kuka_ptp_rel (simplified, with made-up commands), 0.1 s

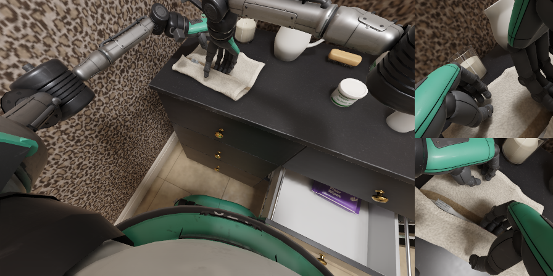R joints 95 1 -93 67 71 -78 93, 553 117 882, -26 26 -93, 88 -33 -34, 52, tips 15 14 124, 21 80 125, 4 81 125, -13 81 122, -28 83 109. L joints 67 36 -58 61 113 -43 -51, 680 129 870, 17 -42 -89, -62 66 -43, 9, tips 15 -35 124, 21 -60 126, 4 -60 126, -12 -60 122, -28 -62 109. Torso joints 221. Base. Head 14 55. Camera 131 17 1250, 43 14 -89, 24 -97 -4

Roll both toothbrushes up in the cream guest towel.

R: PTP_REL {A1 -0.01, A2 0.14, A3 0.02, A4 0.71, A5 -0.14, A6 -0.20, A7 0.55}
R: GRIP(51.9)
L: PTP_REL {A1 -0.02, A2 0.07, A3 0.00, A4 0.12, A5 -0.01, A6 0.03, A7 0.05}
L: GRIP(20.2)
